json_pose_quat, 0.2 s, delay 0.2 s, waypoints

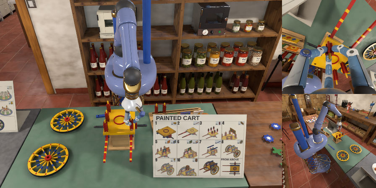R 525 50 214, -1 -6 -100, -1 -100 6, 15, tips 0 -14 145, 15 9 146, -14 7 146. Base. Camera 1284 90 937, -80 1 -60, 3 100 -2
{"arm": {"position": [0.525, 0.050, 0.214], "rotation": [0.029, 1.000, -0.004, -0.003], "gripper": 0.015, "thumb": [0.000, -0.014, 0.145], "index": [0.015, 0.009, 0.146], "middle": [-0.014, 0.007, 0.146]}, "base": [0.000, 0.000, 0.000]}

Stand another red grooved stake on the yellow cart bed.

{"arm": {"position": [0.525, 0.048, 0.208], "gripper": 0.000, "thumb": [0.000, -0.013, 0.145], "index": [0.002, 0.006, 0.140], "middle": [0.001, 0.005, 0.139]}}
